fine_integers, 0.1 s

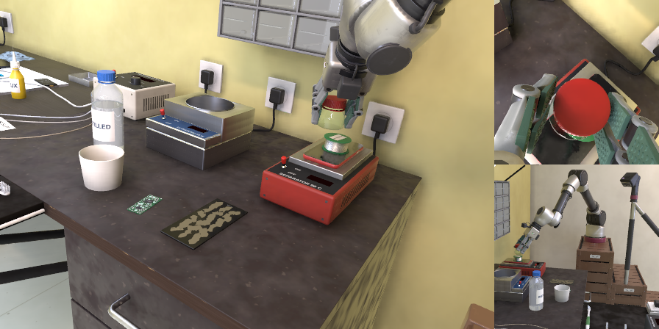R 695 542 160, 52 30 -80, 50 -87 0, 50. Camera -6 292 355, 78 47 -41, 56 -82 11
69484,54221,16015,-27429,-7307,-9093,5031

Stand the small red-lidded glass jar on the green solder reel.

70701,52739,14698,-27442,-7305,-9096,3589
